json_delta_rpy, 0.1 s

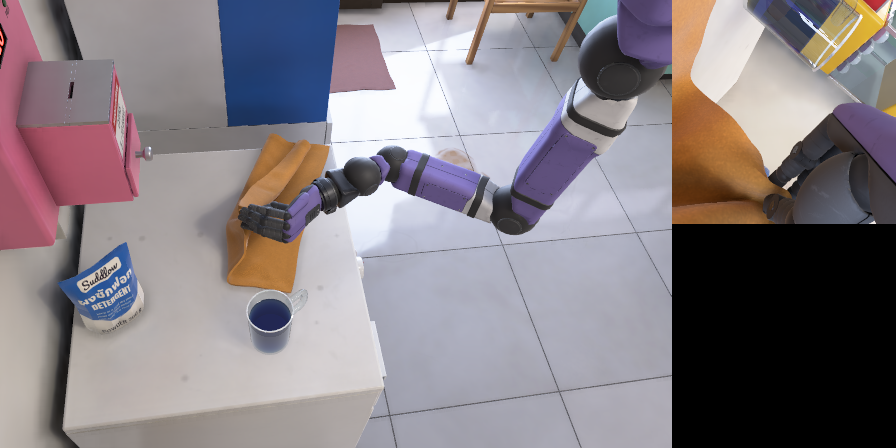R 530 -34 136, 98 -20 -4, 20 98 0, 0, tips 16 40 121, 22 55 121, 3 50 124, -13 48 120, -27 49 106. Base. Camera 533 587 1009, -15 -56 -81, -99 14 9

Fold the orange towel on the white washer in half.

{}
